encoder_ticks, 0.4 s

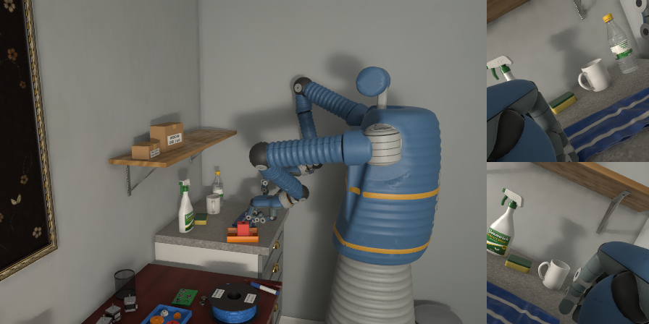R joints 121 22 -16 135 -33 77 2, 554 -381 990, 40 16 -90, 91 0 41, 28, tips 26 48 198, 37 102 200, 7 102 200, -22 102 194. L joints 84 -6 53 103 19 88 -45, 586 -162 895, 37 -10 -92, -93 0 -38, 0, tips 37 -71 129, 32 -77 198, 11 -70 120, -18 -65 107. Torso joints 408. Camera 128 1709 1637, 26 -94 -21, -96 -27 0
3430,2297,1860,3585,1670,2926,2076,28,26,48,198,37,102,200,7,102,200,-22,102,194,3002,1983,2651,3215,2267,3048,1533,0,37,-71,129,32,-77,198,11,-70,120,-18,-65,107,408

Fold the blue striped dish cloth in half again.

3430,2297,1860,3585,1670,2926,2076,28,26,47,198,37,102,200,7,102,200,-22,102,194,2999,1982,2648,3212,2264,3047,1536,0,37,-70,128,32,-77,198,10,-70,119,-19,-64,107,408
